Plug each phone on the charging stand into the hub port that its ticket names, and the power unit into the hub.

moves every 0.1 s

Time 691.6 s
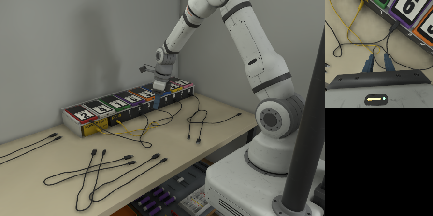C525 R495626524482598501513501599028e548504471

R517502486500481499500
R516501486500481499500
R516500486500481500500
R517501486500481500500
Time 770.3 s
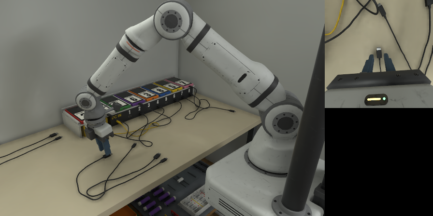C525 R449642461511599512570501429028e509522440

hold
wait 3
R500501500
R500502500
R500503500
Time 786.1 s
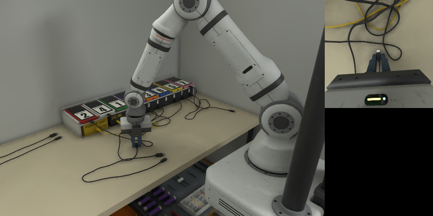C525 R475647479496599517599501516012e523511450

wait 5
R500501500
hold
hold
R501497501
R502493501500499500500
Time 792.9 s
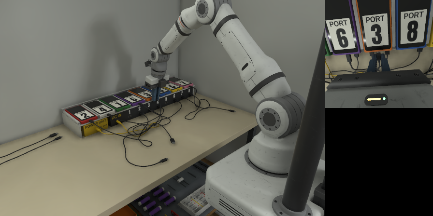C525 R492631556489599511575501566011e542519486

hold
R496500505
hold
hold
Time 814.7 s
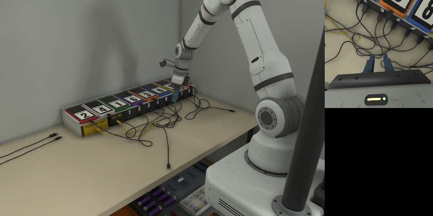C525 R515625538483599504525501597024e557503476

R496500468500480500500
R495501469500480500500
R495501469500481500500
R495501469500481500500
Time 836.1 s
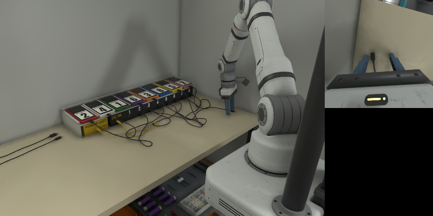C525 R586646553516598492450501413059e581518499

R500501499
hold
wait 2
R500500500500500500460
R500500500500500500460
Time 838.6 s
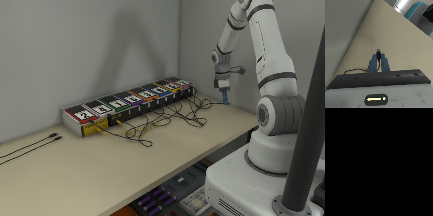C525 R577633550518598498486501401011e576509489

R483490498500481500500
R483490498500480500500
R483490498500480500500
R484491499500481500500
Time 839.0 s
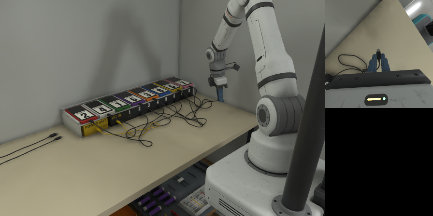C525 R572630550518598503510501401011e573506485

R484492499500481500500
R483492501500481501500
R483493500500481501500
R482494500500481500500
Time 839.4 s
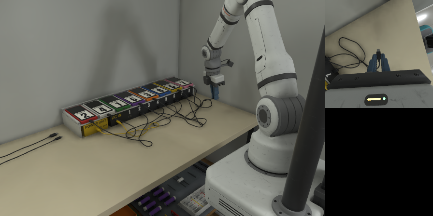C525 R564626550516598508539501408011e571504482

R481495501500480500500
R480496501500480500500
R481496501500481500500
R480497500500481500500
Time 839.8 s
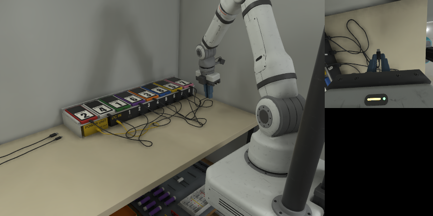C525 R556625550514598512563501422011e568503480

R480496501500481500500
R480496501500481500500
R480496503500481500500
R480497502500480501500
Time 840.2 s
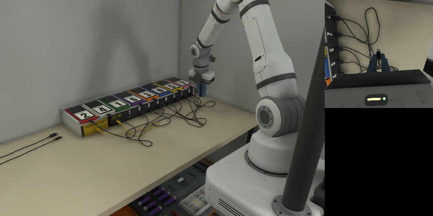C525 R548623551510598515581501441011e566503478

R479497502500480501500
R480498502500481500500
R480499503500481500500
R480500503500481500500
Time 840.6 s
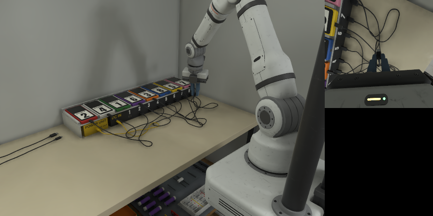C525 R540623552505598517594501466011e563503478

R480499504500481500500
R480499505500481500500
R480500505500480500500
R480501505500480501500
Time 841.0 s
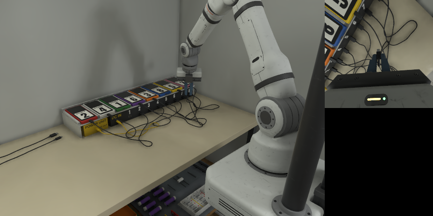C525 R532623554501598518600501492011e560504479

R482501505500481501500
R482502505500481500500
R482502506501481500500
R483504507501480500500
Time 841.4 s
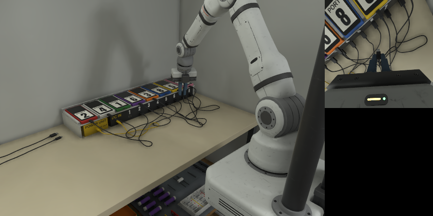C525 R524624556496598518598501519011e558506481

R484505509500481501500
R485506510500481500500
R485507511500481500500
R486508512500480500500
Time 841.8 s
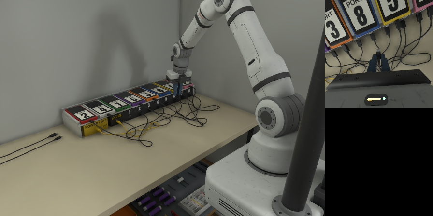C525 R518626560491598516590501544011e556510484

R487509514500481501500
R487509516500483501500
R486508517500485500500
R488505514501490500500
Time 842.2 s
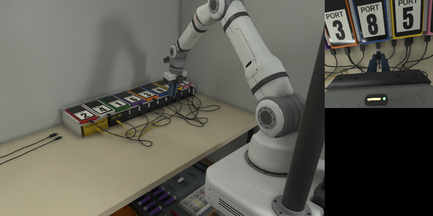C525 R513630567487598513577501564011e553517490

R491503509501494500500
R496501504
R498500501
hold
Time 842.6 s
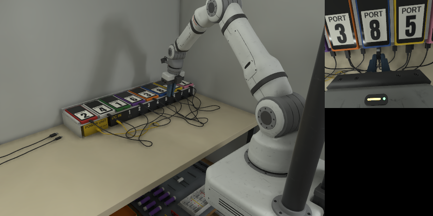C525 R511630568487598513575501566011e552519492

hold
hold
R499500500499500500500
R498500499
R498501500
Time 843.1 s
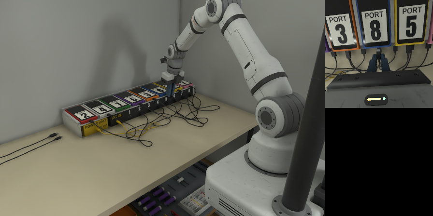C525 R510630568487598513575501566011e552519492

R499500500
R499500500
hold
hold
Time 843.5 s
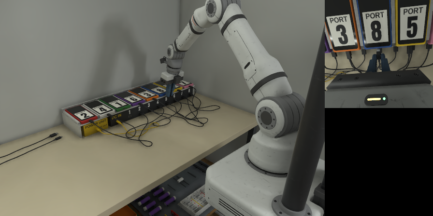C525 R510630568487598513575501566011e551519492

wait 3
R500500501500499499500
hold
R499500501
R499500501
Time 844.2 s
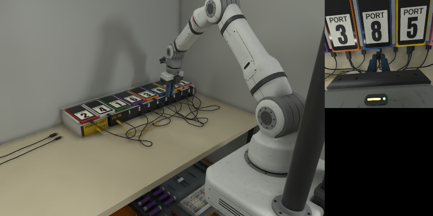C525 R510631569488598512574501567011e551520492

R498500501
R498500502
R497500502
hold
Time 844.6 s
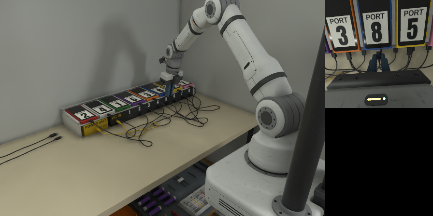C525 R509631569488599512574501567011e551520493

R497501502
hold
R497501503
R497501503
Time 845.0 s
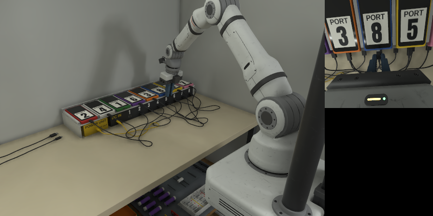C525 R509631569488599512574501567011e550521493

R497501503
R496501503
R496501504
R496501504
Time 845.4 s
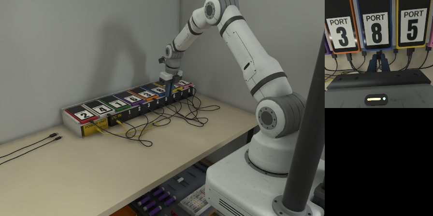C525 R509631569488599512575501567011e550521493

R496501504
hold
R497501503
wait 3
R498501501
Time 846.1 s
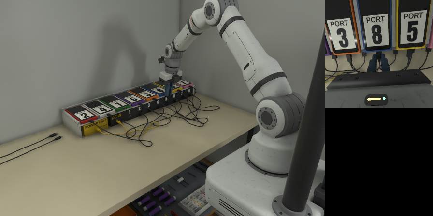C525 R508631570488599512574501567011e550522493

R499501500
R500501499
R501501498
hold
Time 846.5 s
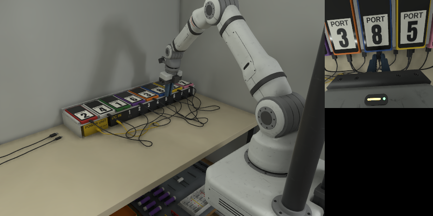C525 R508631570487598513574501567011e550521493

hold
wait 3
R501501499500500500514
R501501499500500500513
hold
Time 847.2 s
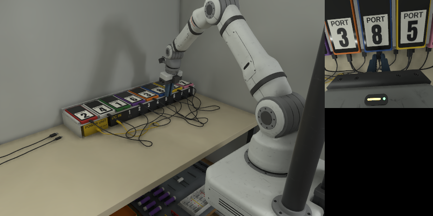C525 R508631570487598513574501567011e551521493

hold
hold
hold
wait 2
R501495499499500500504
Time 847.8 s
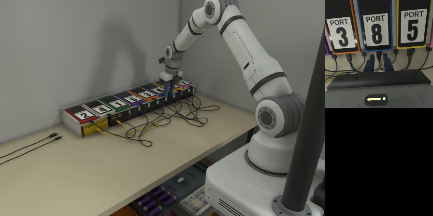C525 R509631569487598513574501567024e550521493

R502488497499501500500
R507479494500503500500
R512474489500506499500
R517477484500512499500
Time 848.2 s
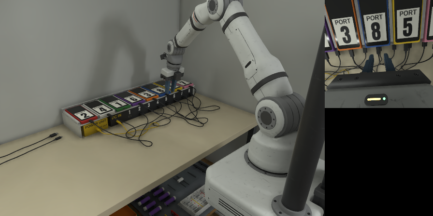C525 R510626568488598513576501565028e553516489

R520484481499516500500
R523491479500518500500
R523493479500518500500
R523493478500519500500
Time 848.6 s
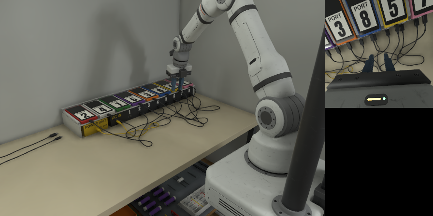C525 R520619559492598515590501544028e557507482

R523492479499519500500
R523491479499519500500
R522490479500518500500
R522491479500518499500
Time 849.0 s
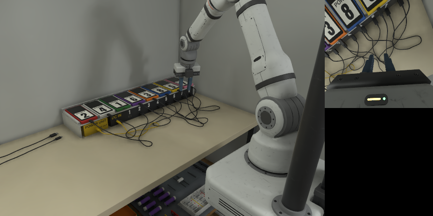C525 R529616551495599517598501519028e562501474

R522492479500518499500
R523493480499519500500
R523493480500518500500
R522492481500517500500
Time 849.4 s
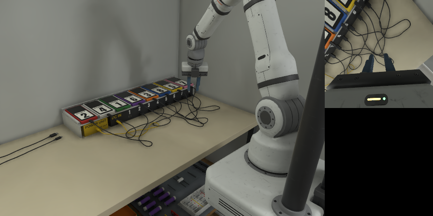C525 R538613543500599517600501494028e566496467

R518493483500514500500
R513495488499510500500
R508497492499507499500
hold
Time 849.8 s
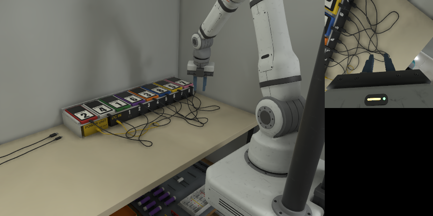C525 R543611538502599517598501479028e569493462

hold
hold
hold
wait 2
B499500503
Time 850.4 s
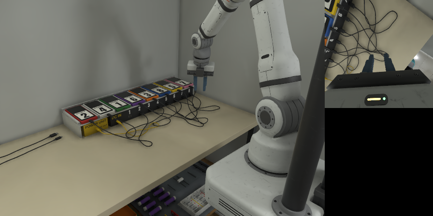C525 R544610537503599516597501477028e569493462

B498500509
B497500518
B496500529
B495500539
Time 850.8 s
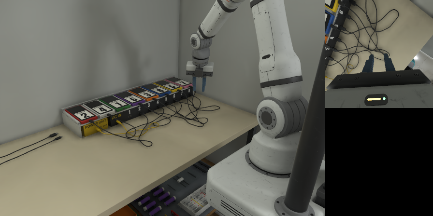C525 R542610535503599516598501479028e569493460

R499500499 B493500549
B492501559
B491501568
B490502577
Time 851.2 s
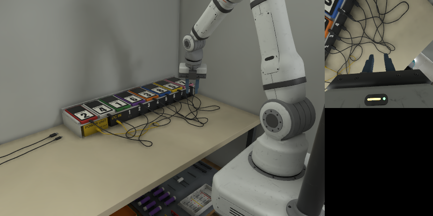C525 R532610527501599517599501489028e567493456

B489502586
R500500499 B488502594
B487503602
B486504611
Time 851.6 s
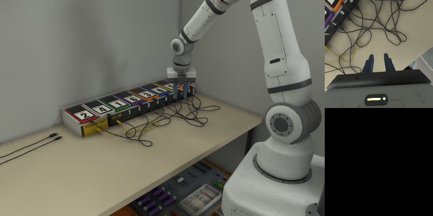C525 R518611513499599517600500506028e564493448

R500499500500499501500 B487505618
B486505625
R499500499 B486505633
B485506638
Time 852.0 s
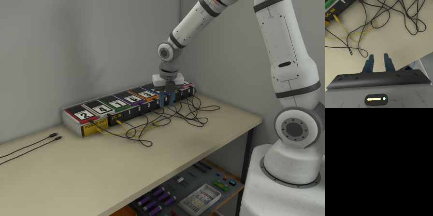C525 R503611491494599516596501528028e563493437

B486509640
B486509642
B484507647
B486510645
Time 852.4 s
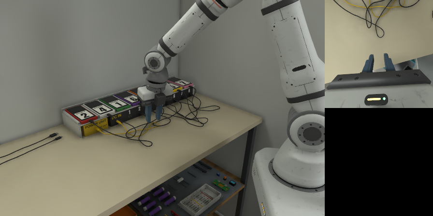C525 R492610462490599514586501551028e563493425

B488514638
B485509636
B486510637
B489516623
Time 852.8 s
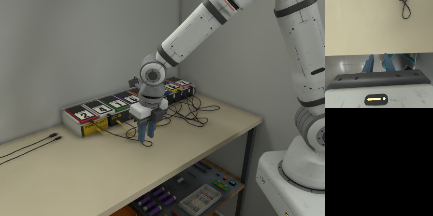C525 R488610429487599510569502572028e565493411

B487514618
B484511617
B487516609
B487518605
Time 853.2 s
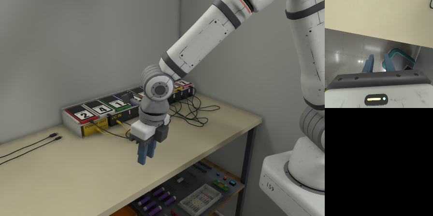C525 R489610401485599507553502585028e568493401

B485516604
B488519596
R499500500 B489522584
B488520578
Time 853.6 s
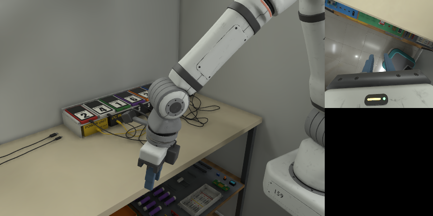C525 R494611378484599505537501593028e573493393

R501499505500501500500 B489521572
B491524560
B492524548
R499501501 B493523539
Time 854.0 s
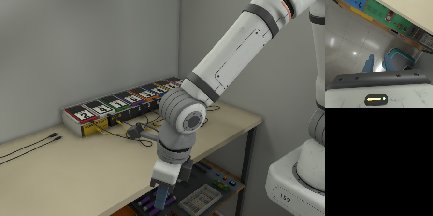C525 R500611366484599504527500596028e577493389

R500499504 B495525528
hold
R499501500
hold
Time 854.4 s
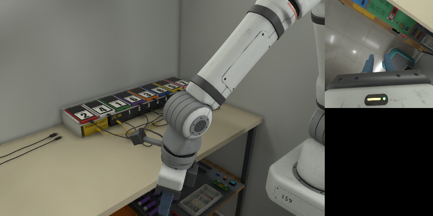C525 R502611363484599503523501597028e577493388

hold
hold
hold
hold
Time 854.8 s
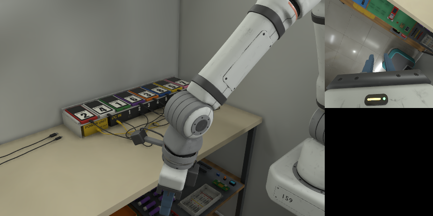C525 R502611362484599503523501597028e578493388

hold
hold
hold
B500500500
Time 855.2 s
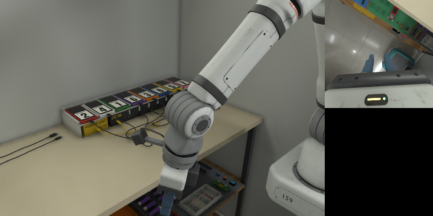C525 R502611362483599503523501597028e578493388

B504500500
B509500501
B515500502
B521500501
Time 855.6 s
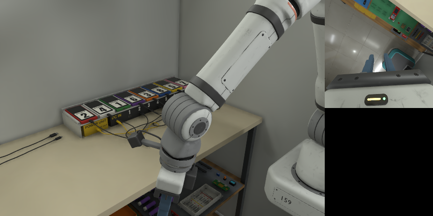C525 R500611359483599503522501598028e575493385

B528500501
B534500501
B539500502
B544500503
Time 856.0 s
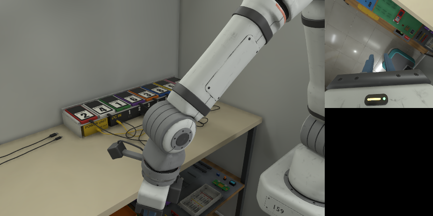C525 R491610349483599503521501598028e566493376

B548500505
B551500506
B553500507
B554500508
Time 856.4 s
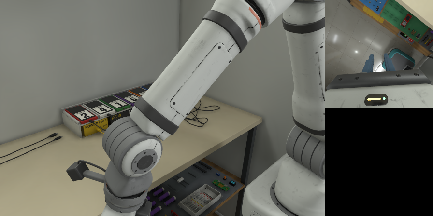C525 R479610336483599502519501598028e551493362

B555500509
B555501509
B554501509
B552501508
